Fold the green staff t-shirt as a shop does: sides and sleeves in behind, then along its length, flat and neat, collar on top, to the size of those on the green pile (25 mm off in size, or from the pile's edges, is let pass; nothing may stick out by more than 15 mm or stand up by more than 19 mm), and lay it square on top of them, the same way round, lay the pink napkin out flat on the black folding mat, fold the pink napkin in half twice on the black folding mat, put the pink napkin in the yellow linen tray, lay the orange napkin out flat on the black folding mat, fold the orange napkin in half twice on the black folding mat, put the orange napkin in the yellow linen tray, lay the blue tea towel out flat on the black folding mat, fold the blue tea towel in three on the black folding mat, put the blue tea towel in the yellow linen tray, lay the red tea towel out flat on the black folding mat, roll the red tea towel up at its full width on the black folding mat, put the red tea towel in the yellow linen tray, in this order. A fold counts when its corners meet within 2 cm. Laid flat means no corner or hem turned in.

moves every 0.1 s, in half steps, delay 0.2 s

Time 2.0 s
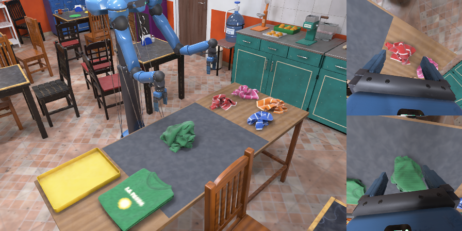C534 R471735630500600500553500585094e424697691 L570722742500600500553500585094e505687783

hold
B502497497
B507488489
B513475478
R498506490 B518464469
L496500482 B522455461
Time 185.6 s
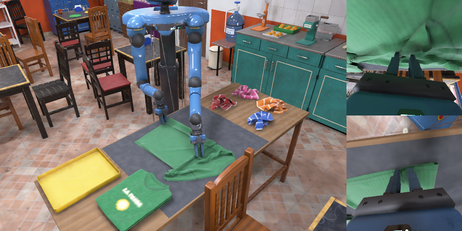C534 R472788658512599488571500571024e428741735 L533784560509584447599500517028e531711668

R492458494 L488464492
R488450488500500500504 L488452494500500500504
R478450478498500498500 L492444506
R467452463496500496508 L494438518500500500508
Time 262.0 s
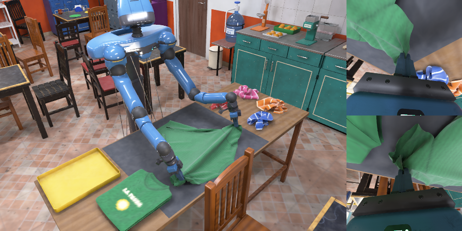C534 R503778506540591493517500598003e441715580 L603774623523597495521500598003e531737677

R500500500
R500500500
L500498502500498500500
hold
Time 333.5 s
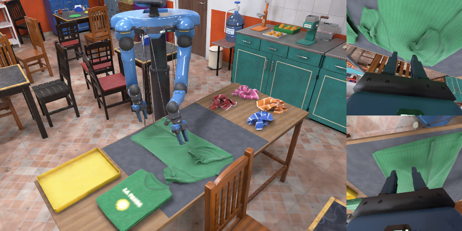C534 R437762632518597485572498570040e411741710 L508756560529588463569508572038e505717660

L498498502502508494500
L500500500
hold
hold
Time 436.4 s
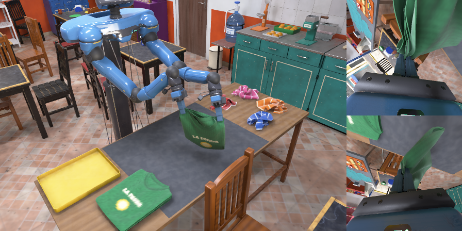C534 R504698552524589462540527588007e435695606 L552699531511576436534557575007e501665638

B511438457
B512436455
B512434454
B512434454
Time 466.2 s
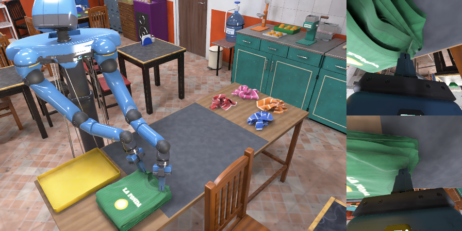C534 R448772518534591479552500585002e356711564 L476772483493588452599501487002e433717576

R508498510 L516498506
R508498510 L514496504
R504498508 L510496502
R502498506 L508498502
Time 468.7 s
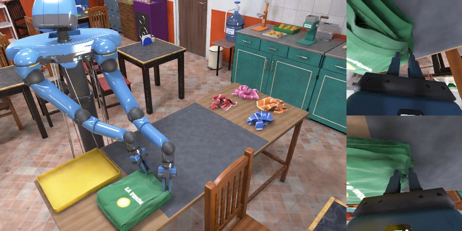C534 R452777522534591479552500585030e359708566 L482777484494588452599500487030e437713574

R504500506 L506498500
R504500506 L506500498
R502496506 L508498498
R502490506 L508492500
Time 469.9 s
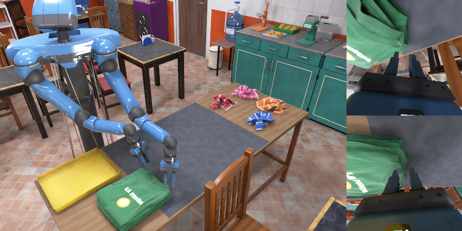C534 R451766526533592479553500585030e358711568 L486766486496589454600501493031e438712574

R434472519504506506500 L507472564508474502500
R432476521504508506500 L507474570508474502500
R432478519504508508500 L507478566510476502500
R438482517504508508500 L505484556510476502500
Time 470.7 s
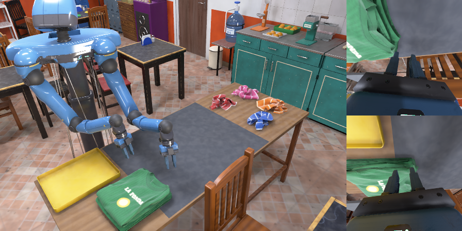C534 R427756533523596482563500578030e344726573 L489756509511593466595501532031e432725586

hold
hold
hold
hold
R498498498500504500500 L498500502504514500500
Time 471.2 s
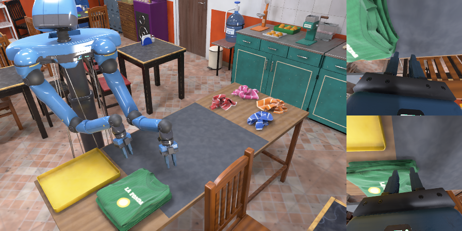C534 R426756534521596483563500577030e344726573 L489756510512594468594500535031e432725586

R496500494500508502504 L494500502506526500500
R494500488502510502500 L490502500508530498500
R490500484502508502500 L486504500508530498500
R486500478502508502500 L482504500508530498500
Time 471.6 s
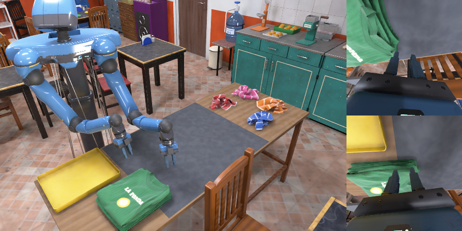C534 R425756533520596482566500575030e344726573 L488756510508595470597499523031e433724585

R482502472502510502504 L478504500508530498500
R481502468502510502500 L476506498508530498500
R481502466502508502500 L472508498508530498500
R481502462502508502500 L472508498508530498500
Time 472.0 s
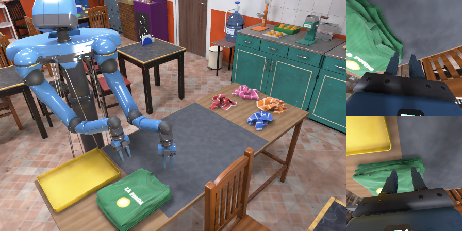C534 R422757527517597482572500570038e344725570 L484758510503597474600496500031e433723584

R479502458502510502504 L470510498508530498500
R475502454502510502500 L468510495508530498500
R475502454502508502500 L468510495508530498500
R475500452502508502500 L470510496508530498500
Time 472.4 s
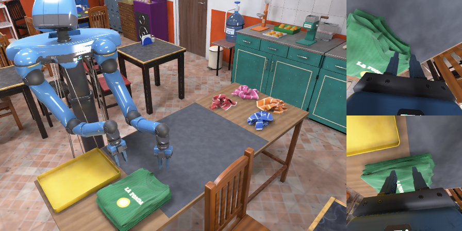C534 R418757518515597483576500565042e343724566 L478760510500598480597496476031e431723582

R475500450502510502504 L470512496508530500500
R475502450502510502500 L472512496508530500500
R473504450502508500504 L472512496508530498500
R473504448502508500500 L474514494508530498500
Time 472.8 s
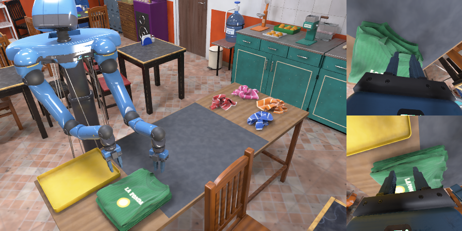C534 R412758507512598484581500559046e342723561 L471762508497599487589497454031e429723580

R475502448502510502500 L476514494508530498500
R475502450500510502500 L480512494508530498500
R473504452500510502500 L484512494508528498500
R471506446500510502500 L486518490504518498500
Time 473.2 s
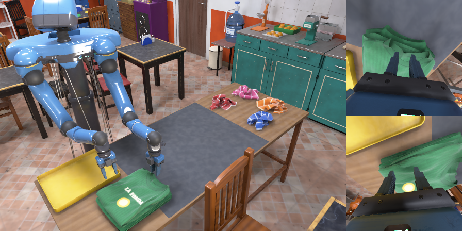C534 R406759496510598485585500553050e340720555 L466766507496600494576499435031e426722578

R469508439500510500500 L486526490
R469510445500510500500 L490526492
R475508458500510500500 L492522494
R486504476 L496512498
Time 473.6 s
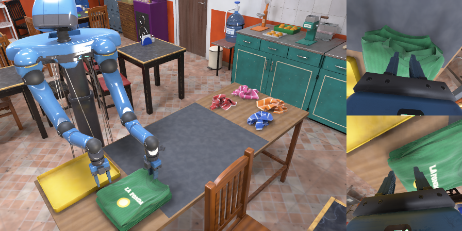C534 R399760484508598485588500547050e339718549 L463770505496600497568500427031e425721575

hold
hold
R500500502500502500500
hold
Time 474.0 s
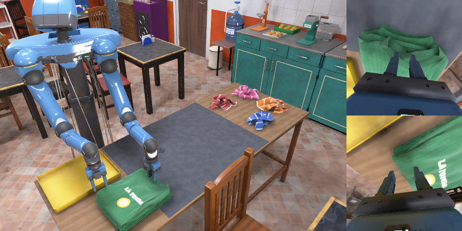C534 R397761479508599485590500544050e338716546 L462773504497600497568500427031e424721575

hold
hold
hold
L502506500
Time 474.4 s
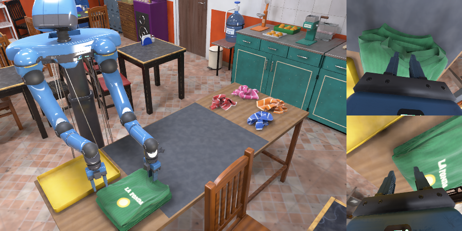C534 R397762479507599485590500543050e338716546 L462773505497600497568500427031e424721575

L504512498
L506518496
L506522498
L506520498
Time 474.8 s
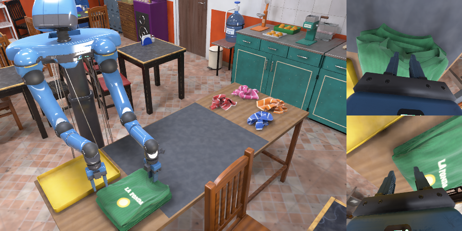C534 R397762479507599485590500543050e338716546 L463775504497600497568500427031e425721575

L504512500
L502504500
hold
L500500500
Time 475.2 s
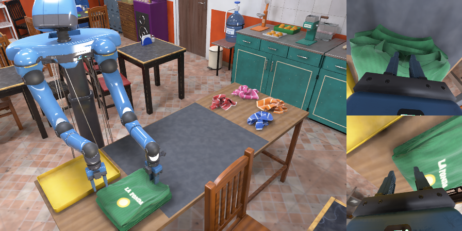C534 R397762479507599485590500543050e338716546 L464778504496600497568500427031e425720575

L500500500500500500493
hold
L500498500500500500493
hold
L500498500500500500495
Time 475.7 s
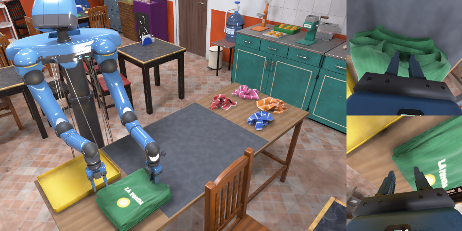C534 R397762479507599485590500543050e338716546 L464779504496600497568500427024e425720575

hold
hold
hold
L500500500500500500495
hold
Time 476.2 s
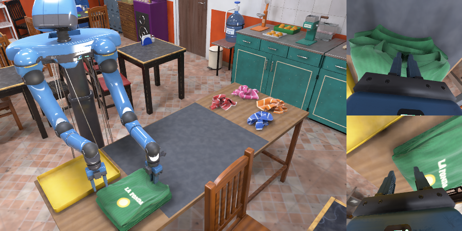C534 R397762479507599485590500543050e338716546 L464778504496600497568500427019e425720575

hold
hold
L500500502500500500496
hold
hold
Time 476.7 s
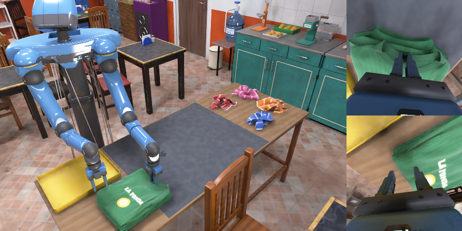C534 R397762479507599485590500543050e338716546 L464779504496600497568500427014e425720574

hold
L500498500500500500497
hold
hold
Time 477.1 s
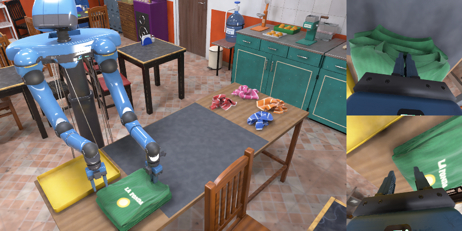C534 R397762479507599485590500543050e338716546 L464779504496600497568500427005e425720575

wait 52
L500496500
L500492502
L502490502
L502490504
L504492504
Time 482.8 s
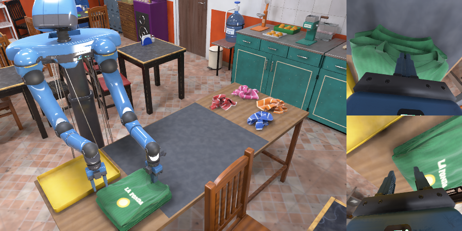C534 R397762479507599485590500543050e338716546 L464778504496600497568500427005e426720575

L506498506
L508500508
L510500510
L510498510
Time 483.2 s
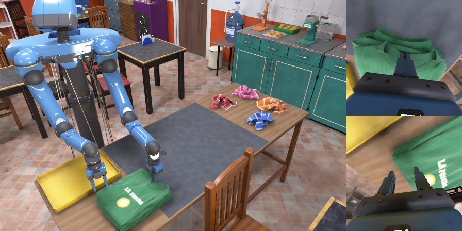C534 R397762479507599485590500543050e338716546 L465776505496600497568500427005e426720575

L508498510
L506500508
L504500506
hold
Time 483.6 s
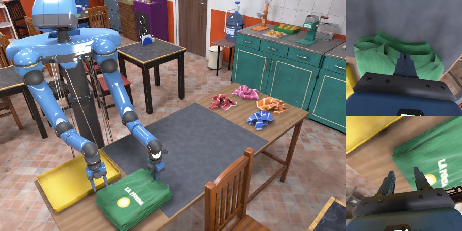C534 R397762479507599485590500543050e338716546 L467776507496600497568500427005e427721576

hold
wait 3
L502500504
L506502506
L508502506
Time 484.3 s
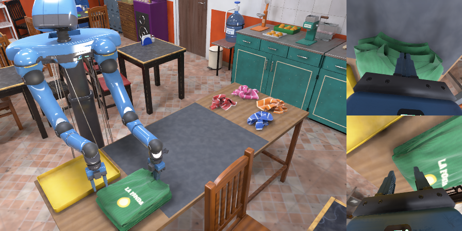C534 R397762479507599485590500543050e338716546 L468776507496600497568500427005e427721577

L508504506
L504506504
L500508502
L500508500
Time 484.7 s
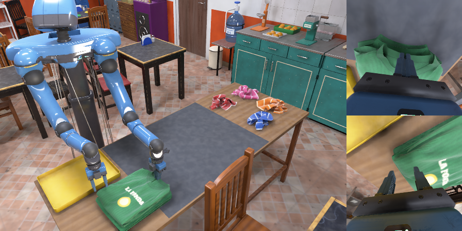C534 R397762479507599485590500543050e338716546 L469777508496600497568500427005e427721577

L500506500500500500504
L500502500
L500500500500500500508
hold
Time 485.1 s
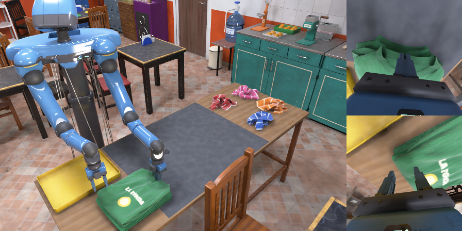C534 R397762479507599485590500543050e338716546 L469779508496600497568500427005e427721577

L500500500
hold
L498500502500500500506
hold
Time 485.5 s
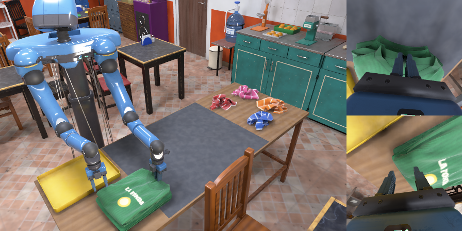C534 R397762479507599485590500543050e338716546 L469779508496600497568501427013e428721577

L500500500500500500507
hold
L500498500500500500506
hold
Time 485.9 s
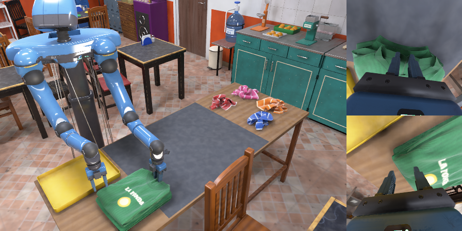C534 R397762479507599485590500543050e338716546 L469779509496600497568501427026e427721577

L500500500500500500506
hold
L500498500500500500507
hold
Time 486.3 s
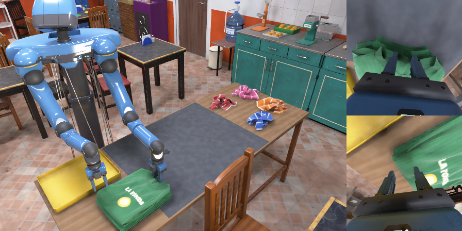C534 R397762479507599485590500543050e338716546 L469779509496600497568501427038e427721577

hold
hold
hold
L500488502
L500476502
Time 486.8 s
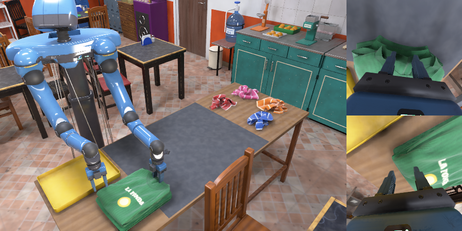C534 R397762479507599485590500543050e338716546 L469779508496600497568501427045e428721577

L500462500
L500450500
L512444504
L524446508
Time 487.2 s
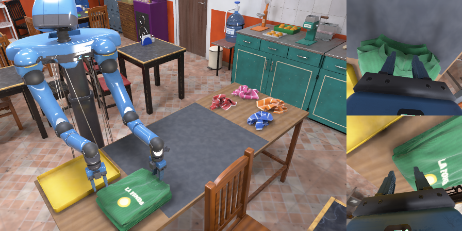C534 R397762479507599485590500543050e338716546 L469773509496600497568501427045e428721577

L530452510
L528464510
L516480508
hold
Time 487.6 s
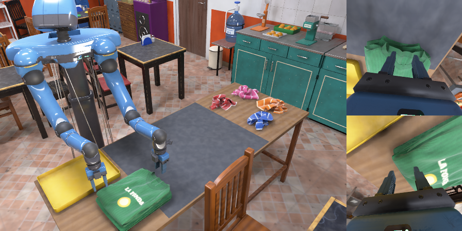C534 R397762479507599485590500543050e338716546 L474762510496600497568500427045e431719576

hold
hold
hold
hold
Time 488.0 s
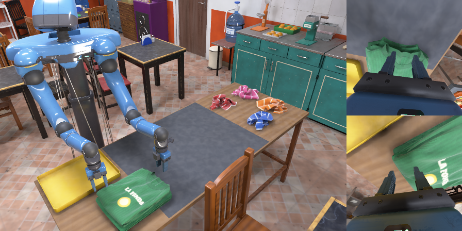C534 R397762479507599485590500543050e338716546 L475760511496600497568501427045e432718576

L500500498
hold
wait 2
R518504518502492502491 L494506494500500500494
R537512537506486504482 L486514484498498500488
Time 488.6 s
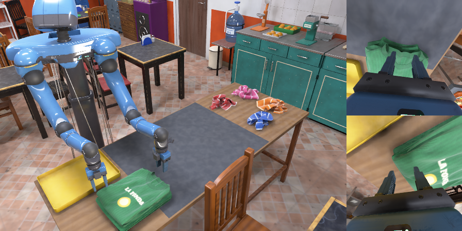C534 R397762479507599485590500543050e338716546 L476760511496600497568501427045e432717576

R553520551508486504500 L482524476
R561526559508486504474 L480532472500500502482
R553528553508484504500 L482534474
R537530541508486504500 L486534482498500500500
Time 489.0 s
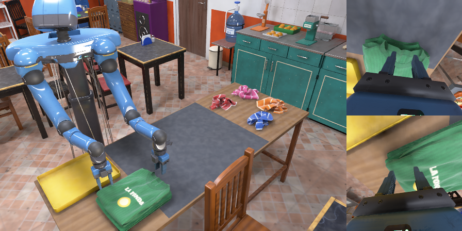C534 R404764486506599489587500550050e342713547 L473763507496600496569500428036e431717575

R520530522504492502500 L492534490
R506532508 L496534496
R500534502 L498534498
R498532500 L498532500
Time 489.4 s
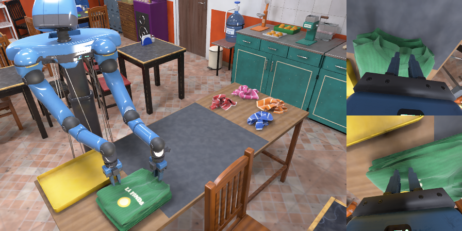C534 R413771495504600494582500558024e348709549 L470771503495600496569500427027e430716573

R500526500 L498526500
R500518502 L500518500
R500508502
R498502502 L500498502
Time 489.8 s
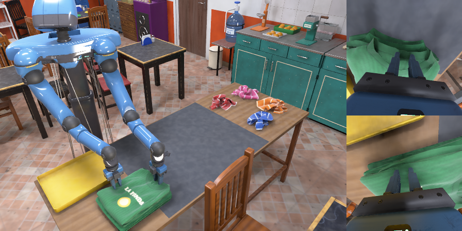C534 R413778495504600494581500558024e349708548 L470778503495600496569500427027e429716573

R498488500 L500484500
R498472500 L502468500
R500460502 L502458498
R498460500 L498460498500498500500
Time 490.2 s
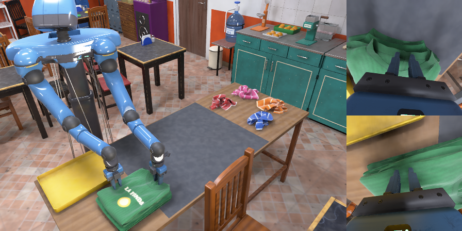C534 R413778495504600494581500558024e349708549 L470778503495600496569500427027e429716573

R486474488500496500500 L484472490500488502500
R468490471500492500500 L468488477500478502500
R449498455500492500500 L453496463500476500500
R435498447500494500500 L441500457500474500500
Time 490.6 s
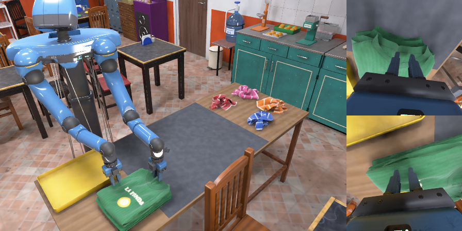C534 R412770494504600494581500559024e347710549 L469770502495600495572500430027e429716572

R441498453502494500500 L447498461500474500500
R457500467500492500500 L460498471500476500500
R478508486 L480506486500486500500
R494518498 L494520498
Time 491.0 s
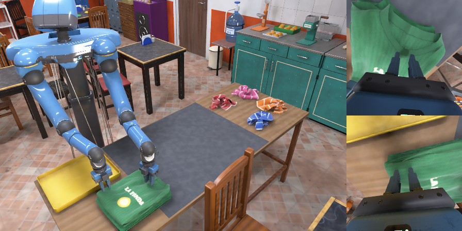C534 R399770484505600495577499563024e341713544 L457770493496600495584500446027e424715568

R500528498500500502500 L502530502
R500536498 L500536500
R500534498 L500532500
R498526500 L498524500
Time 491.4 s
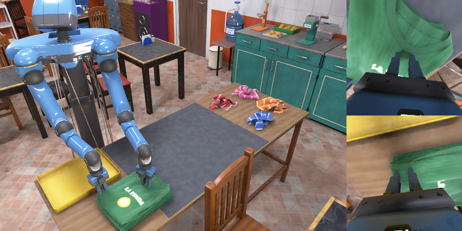C534 R396774482505600495576500565024e339713544 L455774492496600495587500451027e423714567

L500512500
R500504502 L500500500
R500490502 L502486500
R500474500 L502472498
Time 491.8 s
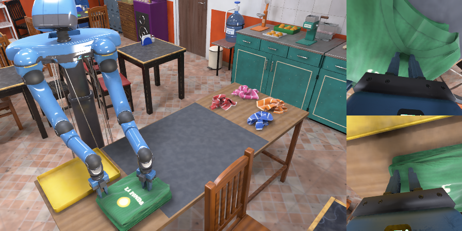C534 R396778482504600494576500565024e340712543 L455779492496600494587500451027e423714567

R500462500 L500462498
R500458500 L496458498500498500500
R508472492496500496500 L486472486498490500500
R518488480492500494500 L475488468496482502500
